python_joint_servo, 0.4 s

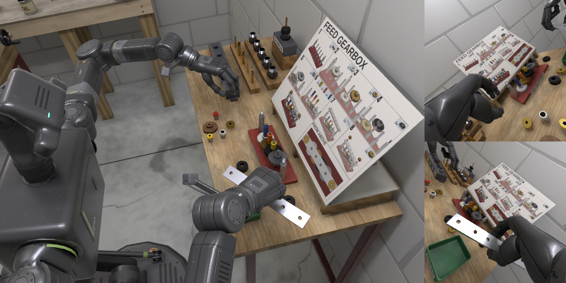R joints 109 48 -83 117 -108 53 -140, 516 -61 141, 22 21 -95, 74 60 30, 26, tips 15 25 124, 24 66 126, 6 67 125, -10 43 56, -22 42 51. L joints 89 90 -66 118 95 -38 2, 498 325 141, 40 -21 -89, -79 42 -46, 27, tips 15 -25 125, 24 -68 126, 7 -68 125, -10 -41 66, -21 -39 60. Torso joints 186. Base. Camera 404 -448 782, 2 67 -74, 98 -14 -10
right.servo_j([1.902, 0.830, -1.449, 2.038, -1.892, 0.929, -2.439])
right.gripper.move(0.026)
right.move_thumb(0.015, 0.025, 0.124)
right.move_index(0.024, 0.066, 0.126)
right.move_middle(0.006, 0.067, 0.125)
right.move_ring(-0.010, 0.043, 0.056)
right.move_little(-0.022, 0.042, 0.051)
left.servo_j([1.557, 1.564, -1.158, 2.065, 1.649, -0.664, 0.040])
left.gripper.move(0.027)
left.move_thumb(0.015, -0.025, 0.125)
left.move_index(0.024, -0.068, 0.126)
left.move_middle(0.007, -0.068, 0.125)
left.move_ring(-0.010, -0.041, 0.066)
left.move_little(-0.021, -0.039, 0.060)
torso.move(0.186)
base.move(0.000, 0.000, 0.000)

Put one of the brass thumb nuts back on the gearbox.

right.servo_j([1.955, 0.618, -1.468, 1.953, -1.968, 1.116, -2.189])
right.gripper.move(0.011)
right.move_thumb(0.017, 0.050, 0.116)
right.move_index(0.022, 0.054, 0.122)
right.move_middle(0.006, 0.058, 0.122)
right.move_little(-0.021, 0.042, 0.051)
left.servo_j([1.557, 1.564, -1.157, 2.064, 1.652, -0.664, 0.038])
left.gripper.move(0.028)
left.move_thumb(0.015, -0.026, 0.125)
left.move_middle(0.007, -0.068, 0.126)
left.move_ring(-0.010, -0.040, 0.065)
